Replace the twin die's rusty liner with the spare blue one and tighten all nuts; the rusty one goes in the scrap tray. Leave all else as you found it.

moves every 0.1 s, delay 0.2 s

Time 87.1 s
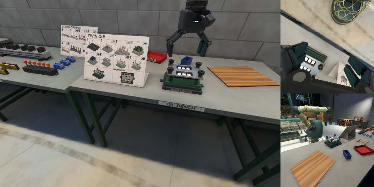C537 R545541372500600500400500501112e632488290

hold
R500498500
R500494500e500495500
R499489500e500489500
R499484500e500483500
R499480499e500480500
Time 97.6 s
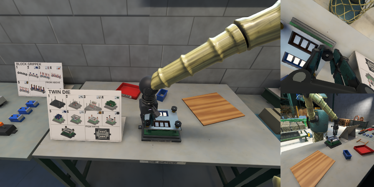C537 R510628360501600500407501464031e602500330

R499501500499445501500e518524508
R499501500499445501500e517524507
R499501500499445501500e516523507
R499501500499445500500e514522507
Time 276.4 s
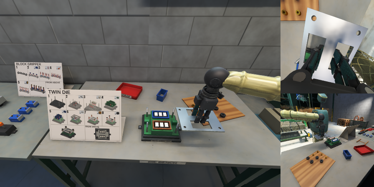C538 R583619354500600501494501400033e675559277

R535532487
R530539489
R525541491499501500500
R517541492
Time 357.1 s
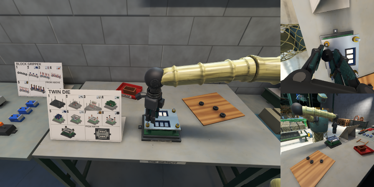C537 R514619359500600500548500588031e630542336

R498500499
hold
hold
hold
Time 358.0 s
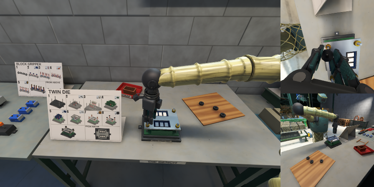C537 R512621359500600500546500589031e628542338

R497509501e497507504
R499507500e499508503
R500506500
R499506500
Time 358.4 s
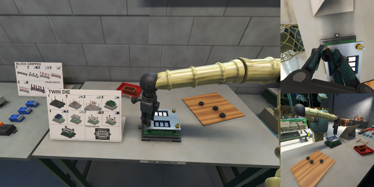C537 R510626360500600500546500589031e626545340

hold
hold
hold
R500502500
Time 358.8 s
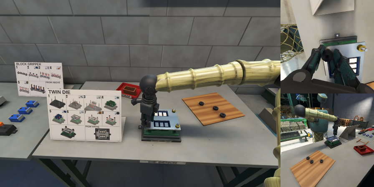C537 R510627360500600500546500589031e626546340

R500504500500504500500
R500503500500521500500
R500501499500540500500e499495499
R500501500500549500500e498494499
R500501500500551500500e498494499
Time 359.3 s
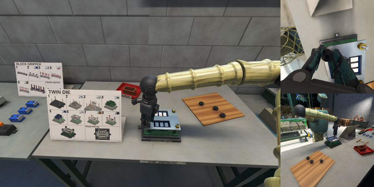C537 R510628360500600500571500571031e626545340

R500501500500552499500e497493500
R500501500500551499500
R500501500500551500500e497493499
R500501500500551500500
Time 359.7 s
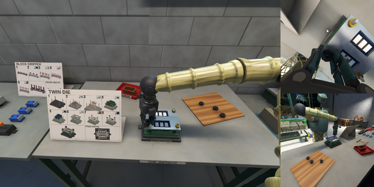C537 R510628360500600500600500503031e625541340

R500501500500551500500e497492499
R500501500500551499500e496493500
R500501500500551499500
R500501500500551500500e496492499
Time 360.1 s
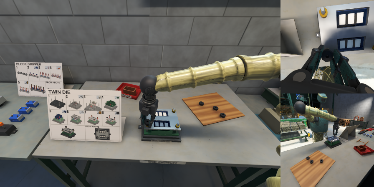C537 R510628360500600500574500433031e624538339

R500501500500551500500
R500501500500551500500e496491499
R500501500500552499500
R500501500500553500500e496490498
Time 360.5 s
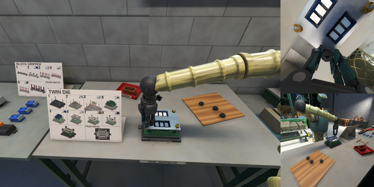C537 R510628360500600501508501400031e622534338

R501501499500553500500
R501501499499553500500e495490498
R501501499499553500500e496491498
R500501499500553500500e495490498
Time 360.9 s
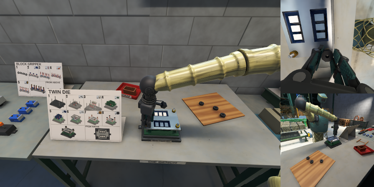C537 R510628360500600500434500424031e621528337

R500501499500553500500
R500501499499553500500e493488498
R501501499500554500500e495488497
R501501499500554500500
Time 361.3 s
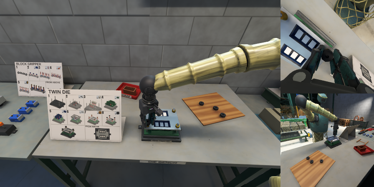C537 R510628360500600500400500493031e618523336

R501502499500553500500e492486497
R501502499500553500500
R501502499500553500500e491486496
R501502499500553500500e491486496
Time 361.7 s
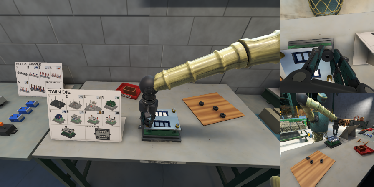C537 R510628360500600500426500567031e614517335

R501502499500552500500e490485496
R501502499500536500500
hold
hold
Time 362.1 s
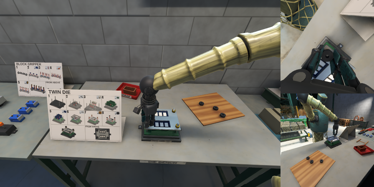C537 R510628360500600500482500598031e611510333

R501501499500500500500
hold
R501502499500500500514
hold
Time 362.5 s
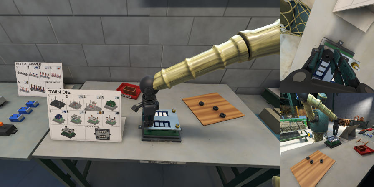C537 R510628360500600500488500599031e611510333

hold
R499499500500499500500
R499499500500498500500
R499499500500481500500e504507502
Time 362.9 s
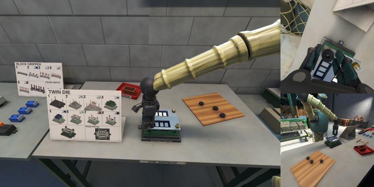C537 R510628360500600500488500599045e610510333

R500500500500460500500e509515504
R500500500500450500500e511518505
R500500500500448500500e510518505
R499500500500448500500
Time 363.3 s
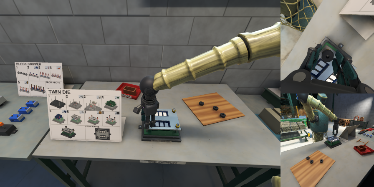C537 R510628360500600500451500587045e614515334

R499500500500448500500e508515504
R500500500500448500500e508517504
R500501500500448500500e507516504
R499500500500448500500e506514504
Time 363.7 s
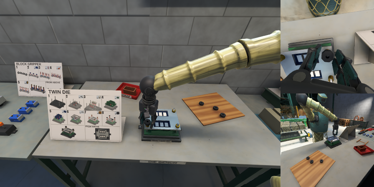C537 R510628360500600500402500519045e617522336

R499500499500448500500
R500499500500448500500e506512502
R500500500500449500500e506514503
R500500500500449500500e505513503
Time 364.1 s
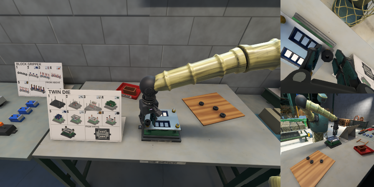C537 R510628360500600500417500444045e620527337

R499500500500448500500e504511502
R499500499500448500500e504512502
R500500500500448500500
R500500500500448500500e504510502
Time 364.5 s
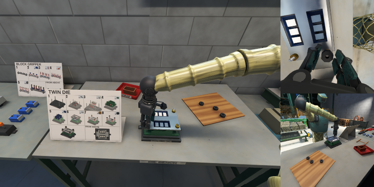C537 R510628360500600500479500402045e622532338

R499500500500448500500e505511502
R500500500500448500500e504511502
R500500500500448500500e503510502
R499500499500449500500e502510502
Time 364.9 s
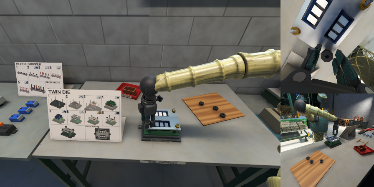C537 R510628360500600500545500411045e624537339

R499500500500449500500
R500500500500448500500e503509501
R500499500500448500500
R500500500500448500500e504509501
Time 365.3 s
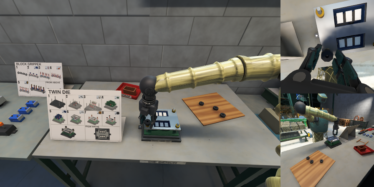C537 R510628360500600500595500468045e625540339

R499499500500448500500e504509501
R499500499500449500500e504509501
R500500500500454500500
R500500500500466500500e501506501
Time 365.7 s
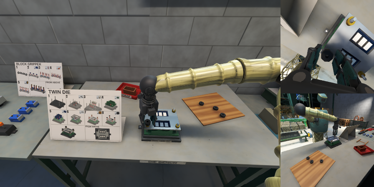C537 R510628360500600500586500552045e626544340

R499500500500479500475
R499500499500491500500
R500500500
hold
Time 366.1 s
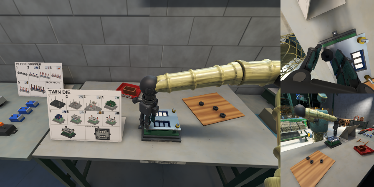C537 R510628360500600500562500578031e626546340

R500500500500508500500
R500500500500528500500e498498500
R500500500500544500500
R500500500500550500500e497493499
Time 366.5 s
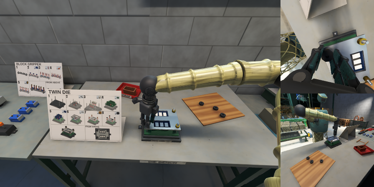C537 R510628360500600500575500566031e626545340

R500500500500551500500
R500500500500552500500e497492499
R500500500500552500500e498493499
R500500500500551500500e498493499
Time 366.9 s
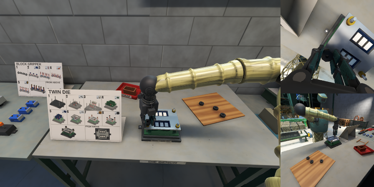C537 R510628360500600500600500496031e625541340

R500500500500551500500
R500500500500551500500e497491498
R500500500500552500500e497494499
R500500500500552500500
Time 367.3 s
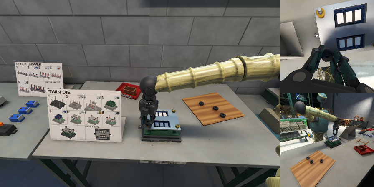C537 R510628360500600500576500435031e624538339

R500500500500551500500e495491499
R500500500500551500500
R501500500500551500500e496490498
R501500499500551499500e497489498
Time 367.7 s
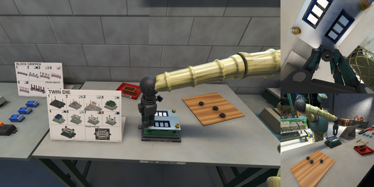C537 R510628360500600500500500400031e622533338

R501500499500551500500e496490498
R501500499500551500500e495489498
R501500499500552499500e494489498
R501500499500552500500
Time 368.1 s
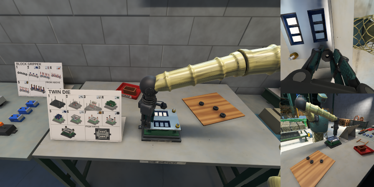C537 R510628360500600501431500428031e621529338

R501500499500551500500e494487497
R500500499499551499500
R501500499499552500500e494487497
R501500499500553500500e494488497
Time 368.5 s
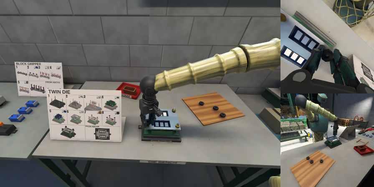C537 R510628360500600500400500496031e618523336

R501500499500553499500e492487497
R501500499500553500500
R500500499500554500500e491484496
R500500499500554499500
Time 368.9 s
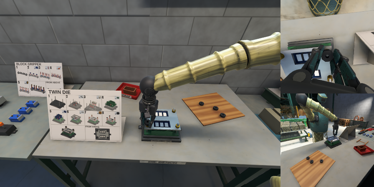C537 R510628360500600500420500561031e615517335

R501500499500550500500e491484495
R501500499500531500500
R501500499499512500500
hold
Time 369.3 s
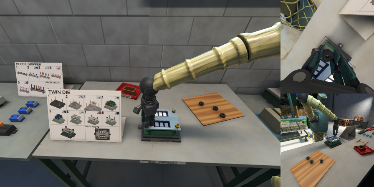C537 R510628360500600500485500599031e612511333

hold
R500500499500499499514
hold
hold
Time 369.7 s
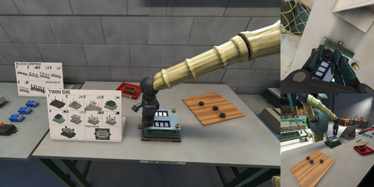C537 R510628360500600500487500599031e611511333

R500500500
R500500500500496500500
R500500500500478500500e506509503
R500500500499458500500
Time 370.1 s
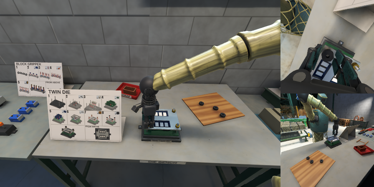C537 R510628360500600500485500599045e611511333

R500500500499449500500e511518505
R499500500500447500500
R499500500500447501500e510518504
R499500500500447500500e511517504
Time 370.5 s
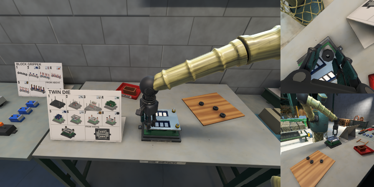C537 R510628360500600500425500566045e614517335

R500500500500447500500e508516504
R500500500500447500500e506514503
R499500499500447500500e506514503
R499500500500447500500
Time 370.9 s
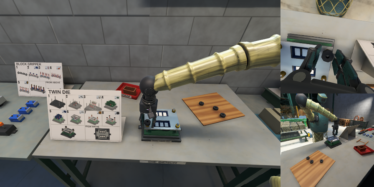C537 R510628360500600500400500503045e618524336

R500500500500447500500e505513503
R500500500500447500500
R499500500500447500500e505513503
R499500500500447500500
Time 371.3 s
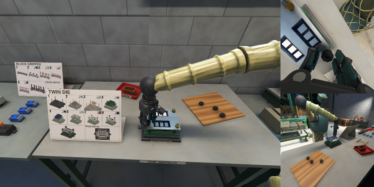C537 R511628360500600500428500431045e621529338

R500500500500447500500e505512502
R500500500500447500500e505513502
R500500499500448500500
R499500500500448500500e503510502
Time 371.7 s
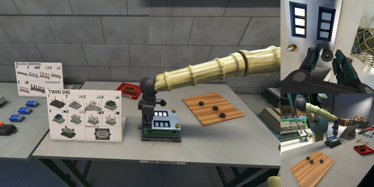C537 R510628360500600500508500400045e623535339

R499500500500447500500
R500500500500447500500e503511502
R500500500500447500500
R500500499500448500500e504510501
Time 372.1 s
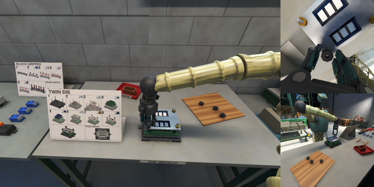C537 R510628360500600500577500436045e624539339

R499500500500450500500
R500500500500460500500e502508501
R500500500500473500475
R500500499500486500500
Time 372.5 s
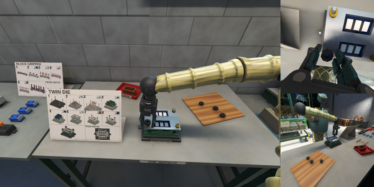C537 R510628360500600500600500501045e625542340

hold
hold
R500500500500502500500
R500500500500518500500e499499500
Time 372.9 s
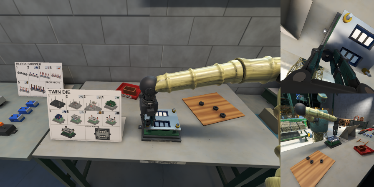C537 R510628360500600500599500514031e625542340

R500500500500538500500
R500500500500549500500e498493499
R500500500500552500500
R500500500500552500500e498493499
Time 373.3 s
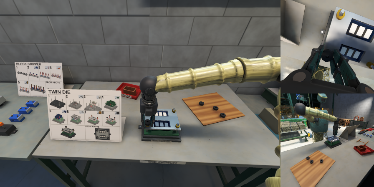C537 R510628360500600500595500468031e625540340

R500500500500552500500
R500500500500553500500e498490498
R500500500500552500500e497491498
R501500500500552500500e497491498
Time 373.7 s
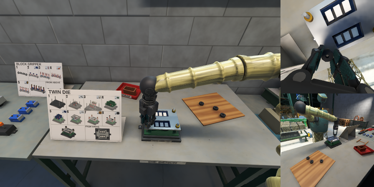C537 R510628360500600500553500415031e623537339

R501500500500552500500e496490498
R501500499500552499500e496491499
R501500499500552499500
R501500499500552500500e494489498
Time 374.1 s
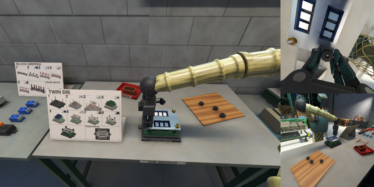C537 R510628360500600500478500402031e622533338

R501500499500552499500
R501500499500553500500e495487497
R501500499500552500500e494490498
R501500499499552499500
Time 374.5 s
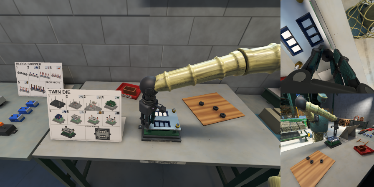C537 R510628360500600501411500455031e620527337

R501500499499552500500e493487497
R501500499500552500500e494488497
R501500499500552500500e493487497
R500500499500552500500e492486497
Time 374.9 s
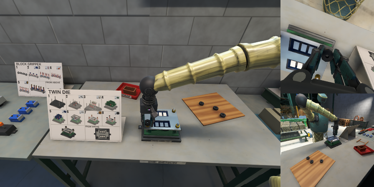C537 R510629360500600500405500530031e617522336

R500500499500552500500
R500500499500552500500e491484495
R501500499500552500500e491485495
R501500499500539500500
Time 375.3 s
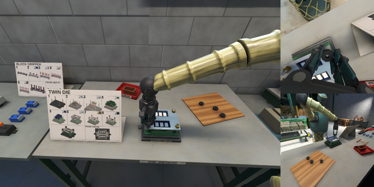C537 R510629360500600500444500583031e613515335

R500500499500518500500
hold
hold
R500500499500500500514
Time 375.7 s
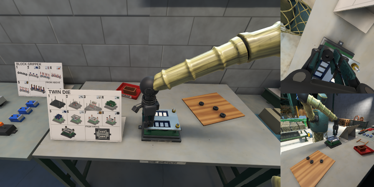C537 R510629360500600500487500599031e611511334

hold
hold
hold
R500500500500494500500e502504501
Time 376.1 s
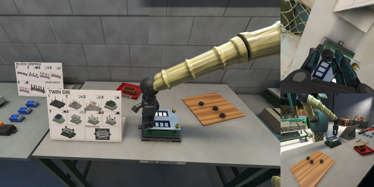C537 R510629360500600500487500599045e611511334

R500500500500475500500e506511503
R500500500500457500500e509515504
R500500500500449500500e509517505
R500500500500447500500e508518505
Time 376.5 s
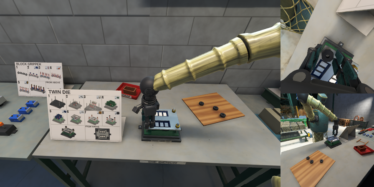C537 R510629360500600500454500589045e614515334

R499500500500447500500e507518505
R499500500500447500500
R500500500500447500500e506513503
R499499500500447500500e506516504
